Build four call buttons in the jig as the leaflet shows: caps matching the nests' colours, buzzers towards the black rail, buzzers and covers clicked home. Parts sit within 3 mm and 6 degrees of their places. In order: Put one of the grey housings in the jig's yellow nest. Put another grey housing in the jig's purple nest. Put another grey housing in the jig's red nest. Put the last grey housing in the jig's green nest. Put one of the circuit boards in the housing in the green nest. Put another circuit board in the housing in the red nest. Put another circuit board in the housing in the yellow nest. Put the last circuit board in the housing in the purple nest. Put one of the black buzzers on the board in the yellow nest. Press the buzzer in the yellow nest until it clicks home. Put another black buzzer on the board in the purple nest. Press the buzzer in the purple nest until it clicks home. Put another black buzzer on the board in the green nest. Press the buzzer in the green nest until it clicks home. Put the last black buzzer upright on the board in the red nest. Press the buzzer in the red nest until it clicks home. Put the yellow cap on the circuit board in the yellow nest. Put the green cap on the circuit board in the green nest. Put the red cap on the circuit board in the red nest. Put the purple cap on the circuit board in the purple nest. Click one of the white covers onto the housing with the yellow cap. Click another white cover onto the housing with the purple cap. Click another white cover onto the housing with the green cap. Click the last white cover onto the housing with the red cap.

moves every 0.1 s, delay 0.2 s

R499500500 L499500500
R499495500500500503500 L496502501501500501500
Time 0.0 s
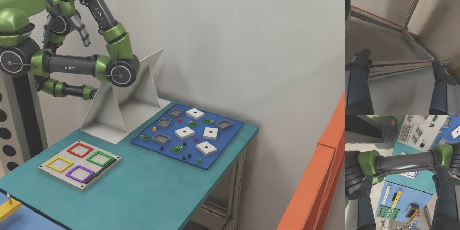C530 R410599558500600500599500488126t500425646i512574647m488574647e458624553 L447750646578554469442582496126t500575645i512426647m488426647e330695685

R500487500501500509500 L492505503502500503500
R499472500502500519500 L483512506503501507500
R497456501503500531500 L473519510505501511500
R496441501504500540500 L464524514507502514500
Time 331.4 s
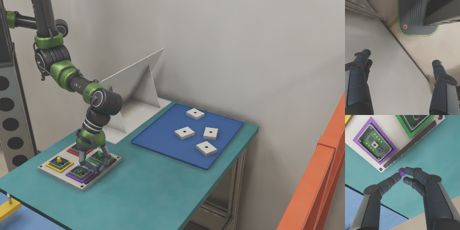C530 R437686495509600500591491541003t500489645i512512646m488508645e392620568 L362683674512599503403512477126t500575645i512426647m488426647e294594657

R473507513
R481507509
R488506506
R494505503
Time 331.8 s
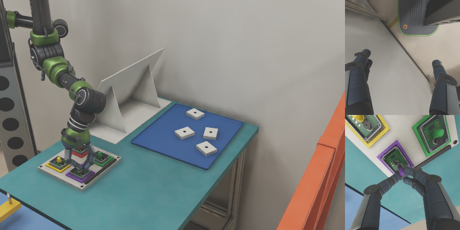C530 R425688501509600501589492546003t500489645i512512646m488508645e385619577 L362683674512599503403512477126t500575645i512426647m488426647e294594657

hold
hold
hold
hold
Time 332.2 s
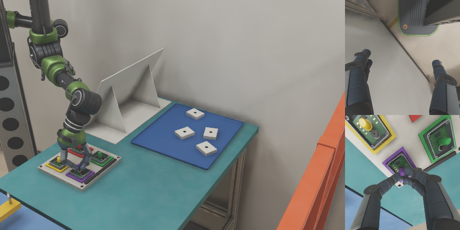C530 R422690502509600501589492546003t500489645i512512646m488508645e384619580 L362683674512599503403512477126t500575645i512426647m488426647e294594657

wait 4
R501500500
hold
hold
hold
R500501501499500498500
R500502501499501496500
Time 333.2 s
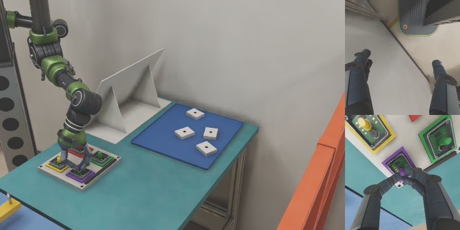C530 R422690502508600501589492546003t500489645i512512646m488508645e384619579 L362683674512599503403512477126t500575645i512426647m488426647e294594657

R499504501499501496500
R499505500
R500506500
R500505500
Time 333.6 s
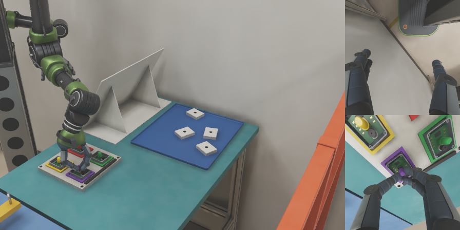C530 R422691502512599500589490545003t500489645i512512646m488508645e384619581 L362683674512599503403512477126t500575645i512426647m488426647e294594657

R501504500
hold
Rt500502500i500493498
hold
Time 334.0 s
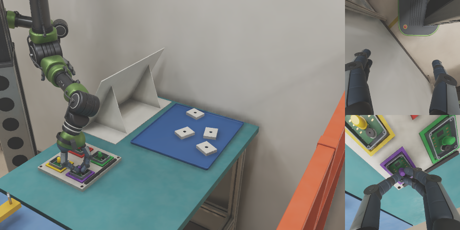C530 R422692502512599499589489545003t500489645i512512646m488508645e384619581 L362683674512599503403512477126t500575645i512426647m488426647e294594657

hold
hold
Rt500502499i500497499
R500500500t500501500i500501500
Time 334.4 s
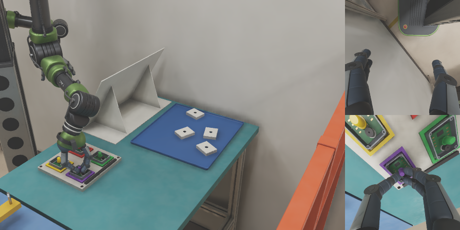C530 R422692502512599499589489545004t500489646i512511646m488508645e384619581 L362683674512599503403512477126t500575645i512426647m488426647e294594657

R500499500t500499500i500502500m500502500
Rt500497500i500503500m500503500
Rt500495500i500503500m500505500
Rt500491500i500507500m500509501
Rt500484500i500515500m500517501
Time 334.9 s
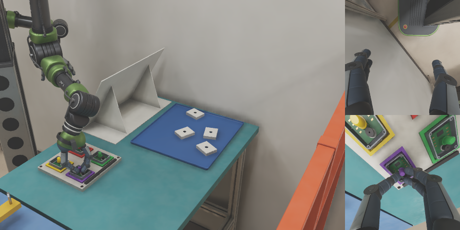C530 R422692502512599499589489545007t500487646i512513647m488509645e384619581 L362683674512599503403512477126t500575645i512426647m488426647e294594657

Rt500478500i500522500m500524501
Rt500479500
Rt500482499
Rt500494500
